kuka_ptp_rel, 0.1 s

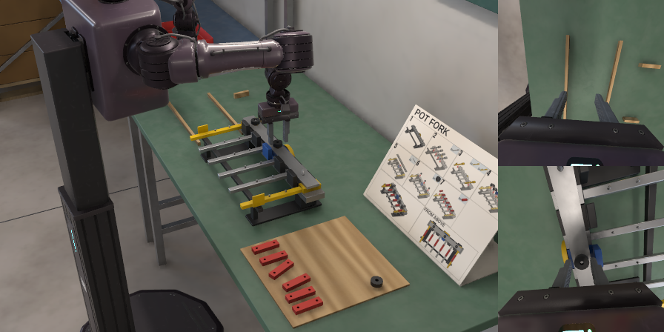R joints 93 27 -113 97 -68 0 82, 461 -105 119, 0 0 -100, -98 22 0, 35. L joints 110 75 -127 112 -72 -2 30, 395 370 148, 0 0 -100, 100 -9 0, 54. Torso joints 860. Base. Camera -396 -1476 1084, 40 73 -55, 87 -50 -3

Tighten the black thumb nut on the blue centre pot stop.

R: PTP_REL {A1 0.89, A2 -0.55, A3 -1.55, A4 0.10, A5 1.24, A6 0.57, A7 -11.12}
L: PTP_REL {A1 -0.17, A2 -0.07, A3 -0.07, A4 -0.06, A5 0.21, A6 -0.09, A7 0.00}
SET_torso({t1 1.3})
